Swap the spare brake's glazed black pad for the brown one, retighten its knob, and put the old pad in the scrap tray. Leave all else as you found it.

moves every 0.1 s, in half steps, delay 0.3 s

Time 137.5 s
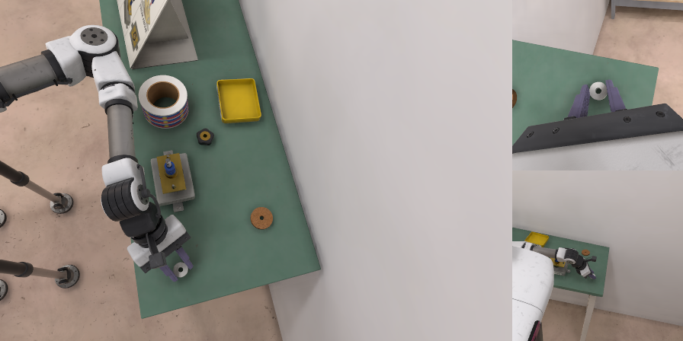C568 R488695261542577452424500435031e436656375

hold
R500502500500500502516
R500496500
R500472500
R500444502500498500500
R498418512500496500500
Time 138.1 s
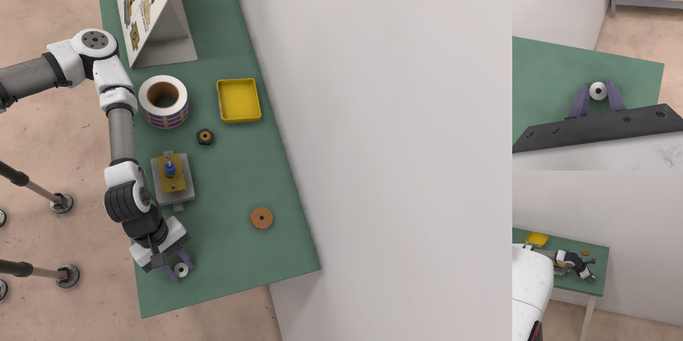C568 R488698261541577452424500435031e435659376

R496402524500494500500
R494400544502492500500
R489408560502492500493
R489420576500492500500
R487432588500492502500
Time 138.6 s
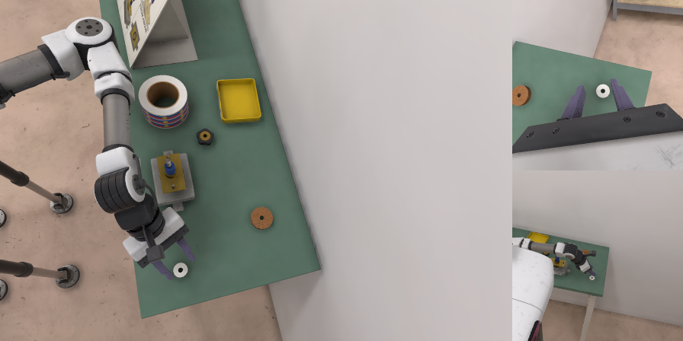C568 R488682264542577453426500433047e436650377

R485448596500492502500
R483460602500492502500
R481472608502492500500
R483482610502492500500
R483498606500494502500
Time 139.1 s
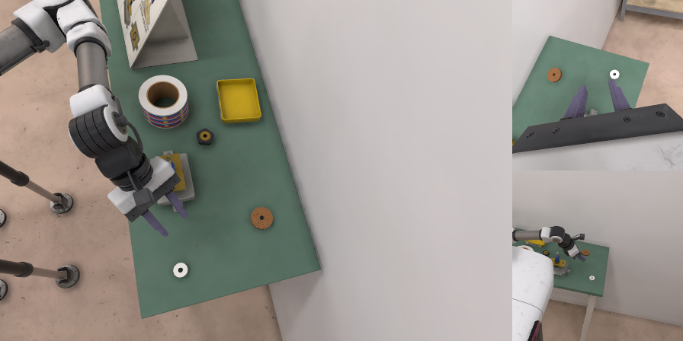C568 R485663282545578456431500428040e422641389

R485514594500494502500
R489534562
R496552530
R500568510
R500576504
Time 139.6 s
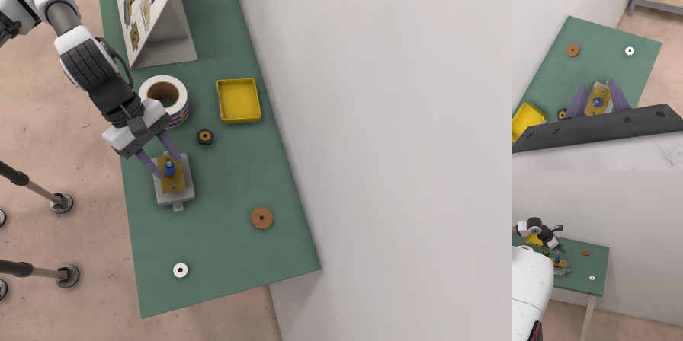C568 R481659310548578459436500424040e399646401

R498566500
R498550500
R500526500
hold
R500500500
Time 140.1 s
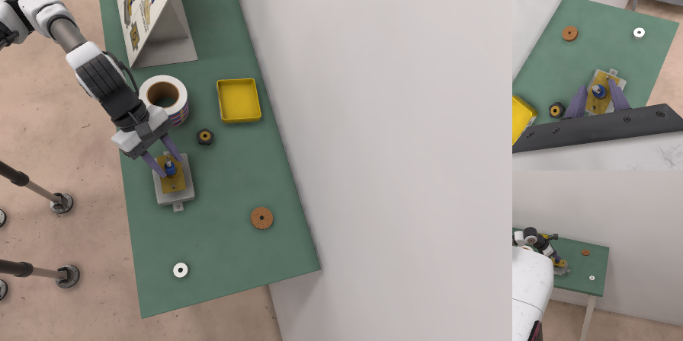C568 R480676316548578460436500423040e392656402

R500500500500500500470
hold
hold
hold
hold
hold
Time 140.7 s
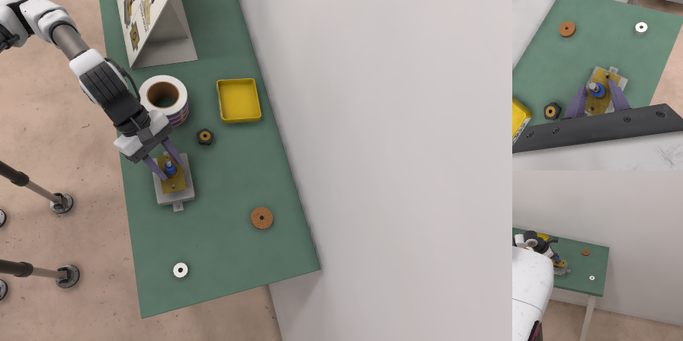C568 R480679316548578460436500423040e391658402

R500498500
R500484500
R500464500
R500442500
R500428500e518464500
R500434500
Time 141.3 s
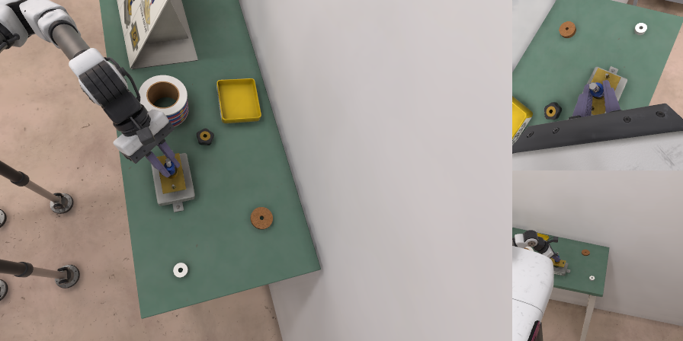C568 R480678316548578460436500423021e391658402

R500448500
R502470500
hold
hold
hold
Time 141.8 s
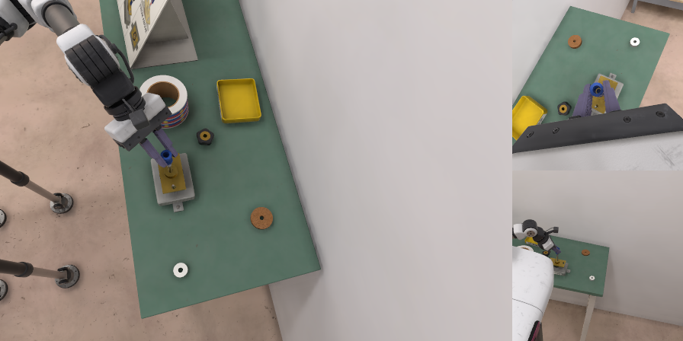C568 R479662316548578460436500423021e395649402

R500496476500498500500
R500494450500496500500
R501508422502492500500
R501528408500490500500
R501544402500490500500
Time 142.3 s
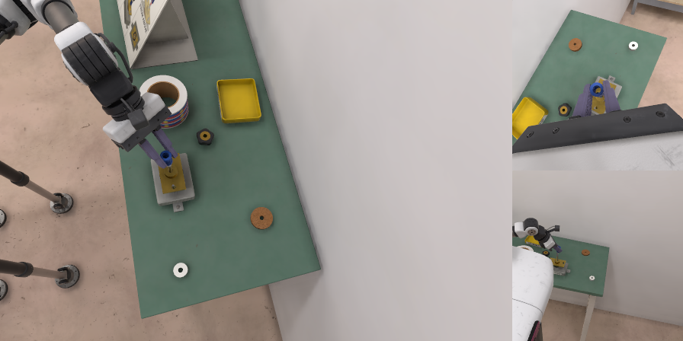C568 R480661314548578460437499422021e397647402

R503552404500490498500
R501562410500492498500
R501572420498492500500
R501584434498490500500e560544453
R500592450500490500500
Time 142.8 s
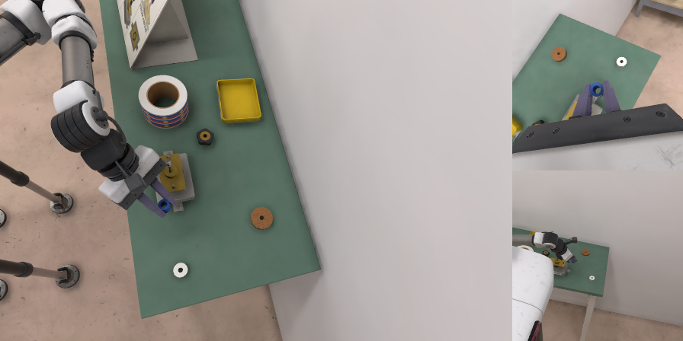C568 R480670288552578466444500417021e416641393

R498584472
R498568490
R500548498
R500534500
R500520500
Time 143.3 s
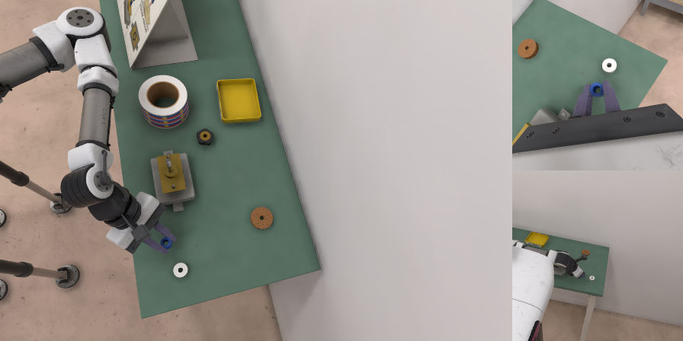C568 R480692275554578469450500414021e430651382

hold
hold
R500502500500500502520
R500496500
R500474500
R500446502
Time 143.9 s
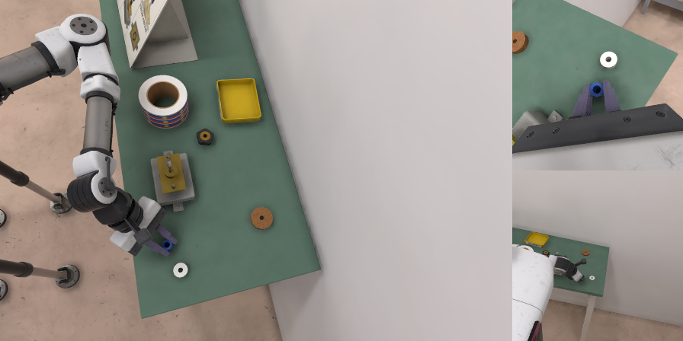C568 R480698275554578468450500414021e430656382

R500418504500504500500
R498402508500508500500
R500396522500510500500
R500398538500512500503
R500408556500512498500
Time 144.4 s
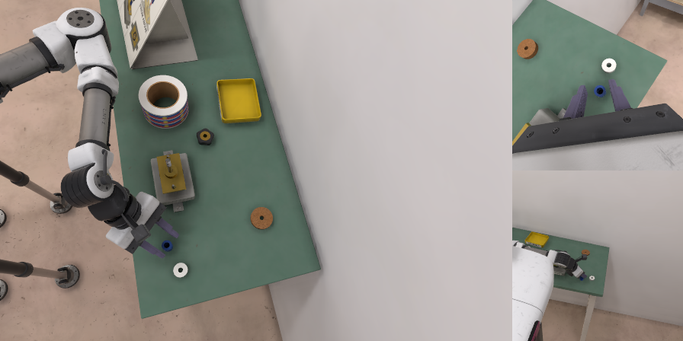C568 R480687275553578468449500414041e430650382

R499420570500512498500
R501436584500512500500
R501450594500512500500
R499470602498512500500
R499488602500510500500
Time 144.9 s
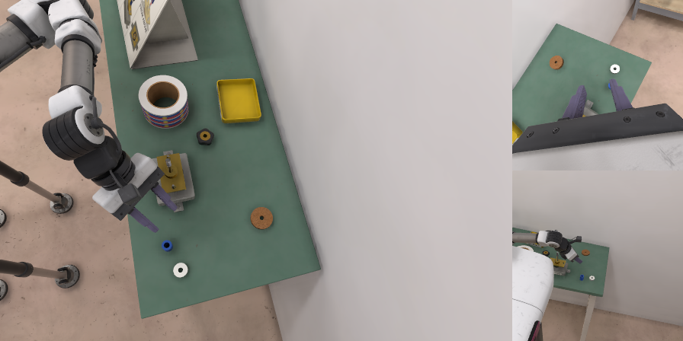C568 R480662287550578463440500420044e420639391

R501510586500508500500
R499528560
R500540532
R500542510
R500528500
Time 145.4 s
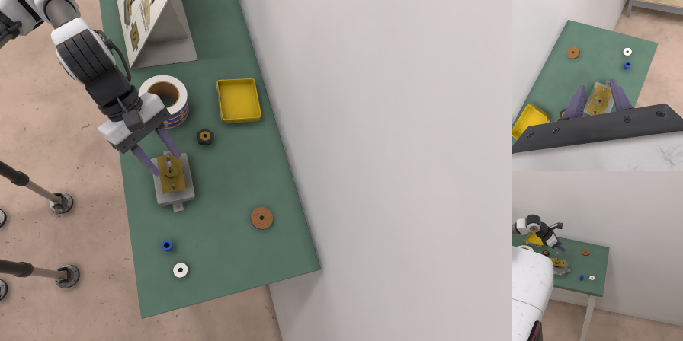C568 R480656312547578458433500426044e400646401

R500512500
hold
hold
hold
R500526500
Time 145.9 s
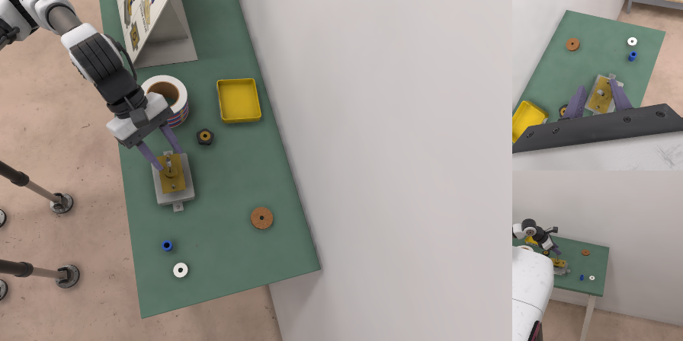C568 R480663316546578457432500426044e395653402

R498554498
R498574498
R498576500
R500564502
R500546502
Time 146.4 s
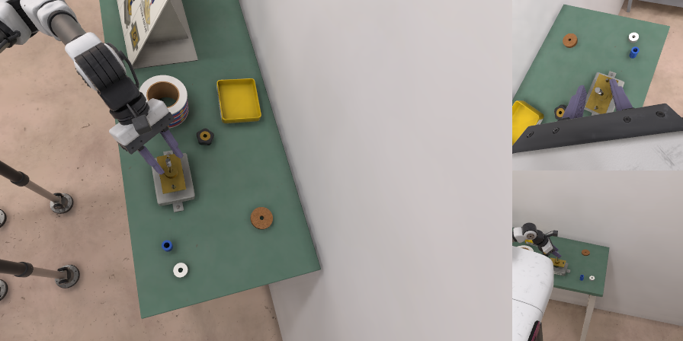C568 R480671316546578457432500426044e394656402

R500526500
hold
hold
R500500500500500500474
hold
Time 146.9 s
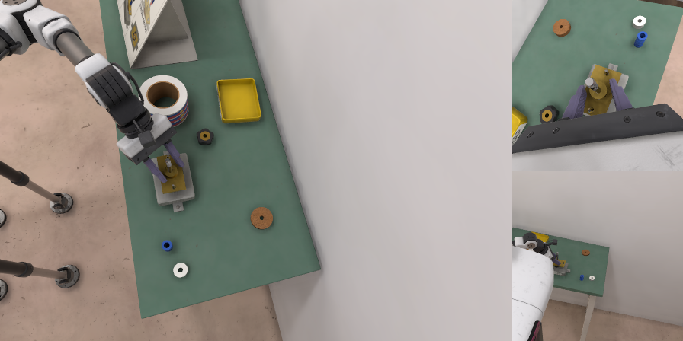C568 R480684316546578457432500426044e390664401

hold
hold
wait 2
R500496500
R500486500
R500470500
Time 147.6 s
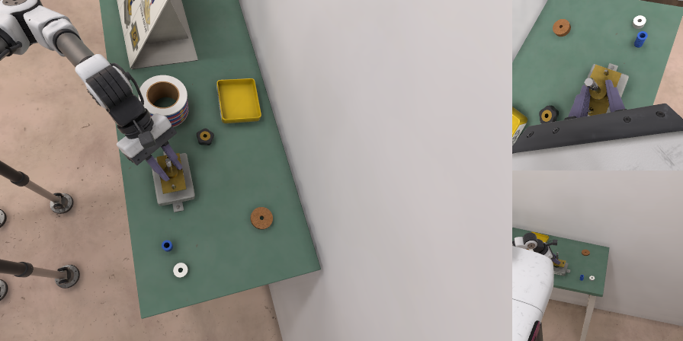C568 R480684316546578457432500426030e390665401

R500450500
R500434500
R500428500
R500428500
R500438500
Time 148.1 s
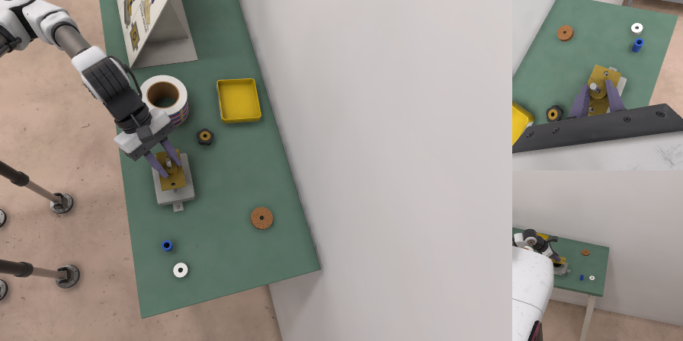C568 R480676316546578457432500426030e391661401

R500454500e514482498
R498476500e510494496
R500492500e504498498
Re496498502
hold
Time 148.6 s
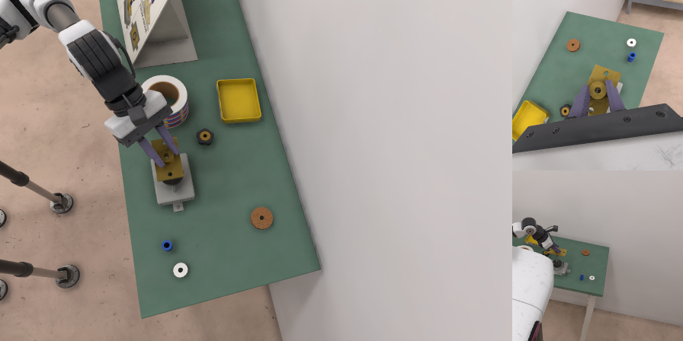C568 R479661316546578457432500426030e396651402

hold
R506486490500498500500
R516474476500494500500
R532484454500490500500
R547504436500486500500
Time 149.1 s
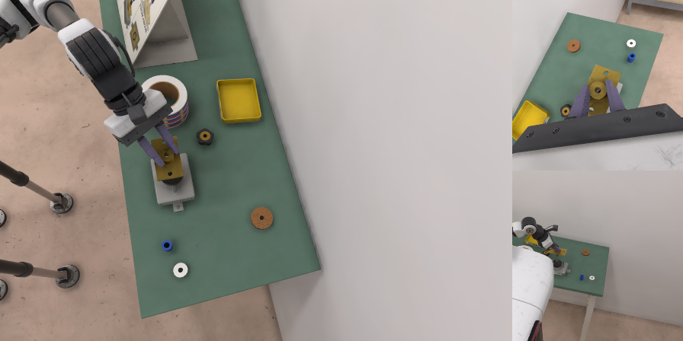C568 R480661316546578457432500426030e396651402

R553526426500484500500
R555540424500482498500
R551552426500482498500
R549560432500484500500
R545570438500484500500
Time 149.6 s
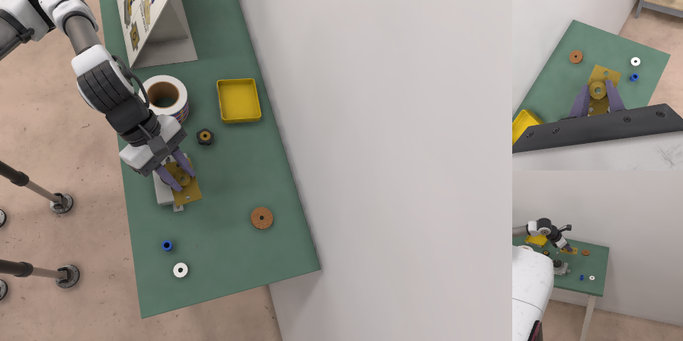C568 R489660303550578462440500420030e411643396

R538578446500484500500
R530586456500484498500
R522588470500486498500
R510578484500492500500
R502560494
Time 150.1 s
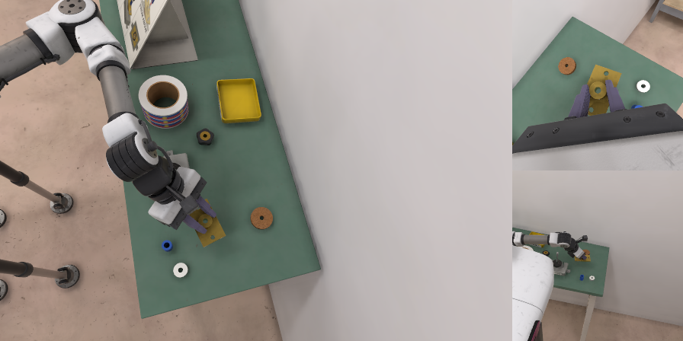C568 R502679285556578471454500411030e430645384

R500544500
R500532500
R500516500
R498504500
hold
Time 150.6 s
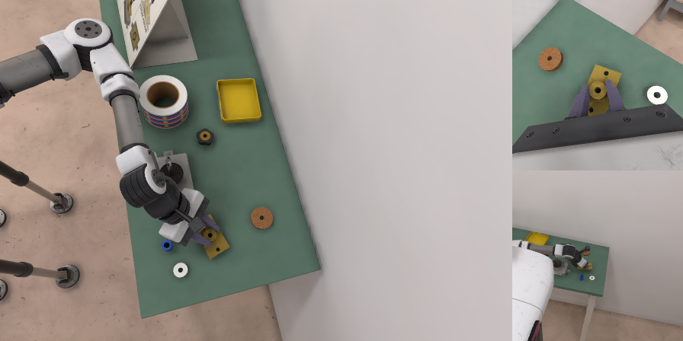C568 R504696281557578474458500409030e433655379

hold
R500502500500500500515
R500500500
R500478500
R500448502500502500500
R496418506500508500500
R490400512500514500500
